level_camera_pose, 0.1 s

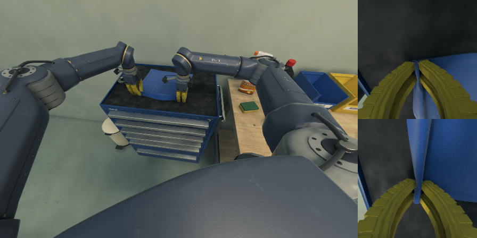R 19 509 513, -1 100 0, 21 0 98, 6. L -254 509 570, 0 100 0, 21 0 98, 2. Camera 1475, 0 81 59, 100 0 0
R505627378499600500521500598006 L437627392500600500521500598002

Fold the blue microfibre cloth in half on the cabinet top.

R504625373499600499521501598007 L435625387500600500521500598001
